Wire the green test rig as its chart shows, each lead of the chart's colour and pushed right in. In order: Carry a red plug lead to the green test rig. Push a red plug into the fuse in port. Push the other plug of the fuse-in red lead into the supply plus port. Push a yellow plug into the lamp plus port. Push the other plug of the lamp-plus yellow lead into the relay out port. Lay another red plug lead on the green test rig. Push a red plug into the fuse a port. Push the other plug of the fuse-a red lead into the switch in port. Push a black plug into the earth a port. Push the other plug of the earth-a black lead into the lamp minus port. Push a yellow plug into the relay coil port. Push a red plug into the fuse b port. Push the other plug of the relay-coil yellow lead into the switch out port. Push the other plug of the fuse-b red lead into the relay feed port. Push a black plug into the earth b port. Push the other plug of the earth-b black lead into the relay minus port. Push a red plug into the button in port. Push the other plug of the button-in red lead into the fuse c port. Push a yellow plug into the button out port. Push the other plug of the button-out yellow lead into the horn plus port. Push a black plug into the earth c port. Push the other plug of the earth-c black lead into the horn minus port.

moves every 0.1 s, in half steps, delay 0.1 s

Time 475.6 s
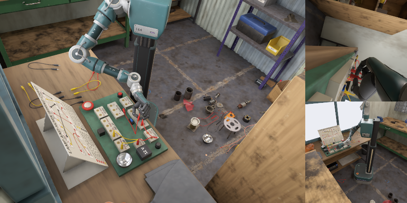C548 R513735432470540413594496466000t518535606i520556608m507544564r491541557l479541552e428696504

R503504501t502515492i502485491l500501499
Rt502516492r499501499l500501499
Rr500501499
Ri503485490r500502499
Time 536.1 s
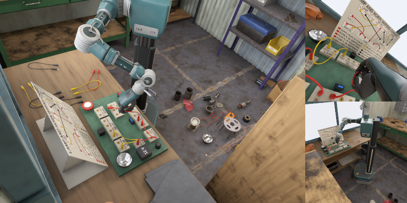C548 R497725435500600500410500457000t517542607i520551608m506545563r490543556l478542551e447646470

R505514490
R508512491
R507512489
R507512489e513502495
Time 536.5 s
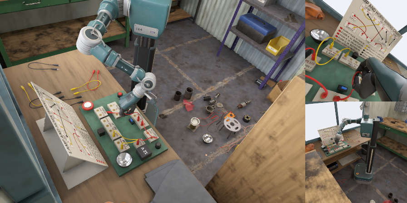C548 R498728432500600500410500457000t517542607i520551608m506545563r490543556l478542551e449648470

R504512488
R505510490
R503510490
R502512493
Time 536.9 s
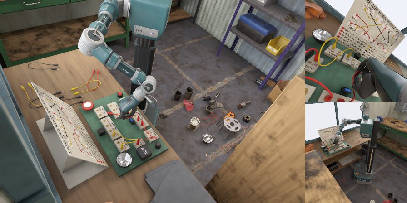C548 R498731430500600500410500457000t517542607i520551608m506545563r490543556l478542551e452649470

R502510493
R504508494
R505506496
hold
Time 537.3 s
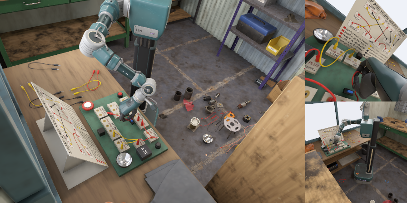C548 R498733428500600500410500457000t517542607i520551608m506545563r490543556l478542551e453650469

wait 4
R501498502
R499496503
R496492508500498500500
R494486513500496500500
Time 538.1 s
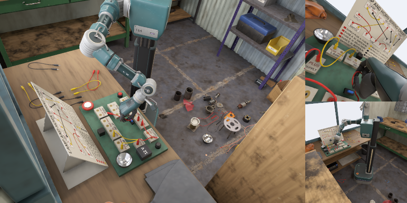C548 R498733428500600500410500457000t517542607i520551608m506545563r490543556l478542551e452650470

R489476518500492500500
R486468522500490500500
R486456528500488500500
R486448532501486502500
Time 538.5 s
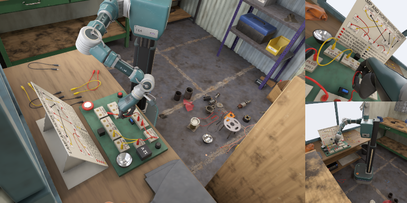C548 R496728432500600500413500452000t517542607i520551608m506545563r490543556l478542551e446645471

R483442536501482502500
R481440538500478500500e455448517
R483440537500478500500
R487442536502478499500
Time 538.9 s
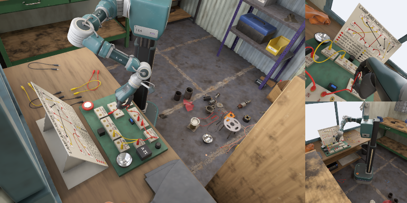C548 R492717438500600499419500442000t517542607i520551608m506545563r490543556l478542551e439638473

R491450530503482501500
R494458525501486502500
R498470520500490500500
R500478513500492500500
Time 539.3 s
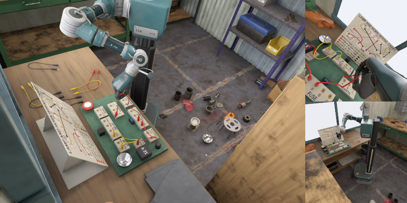C548 R490706444500600500428500431000t517542607i520551608m506545563r490543556l478542551e432630477

R499488509
R500494506500498500500
hold
hold
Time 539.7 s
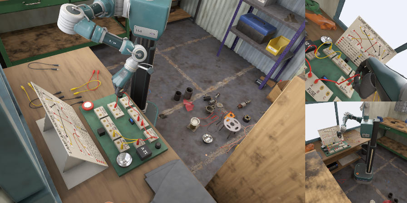C548 R489704446500600500430500429000t517542607i520551608m506545563r490543556l478542551e430629478

hold
hold
R503498501
R501494504501498502500
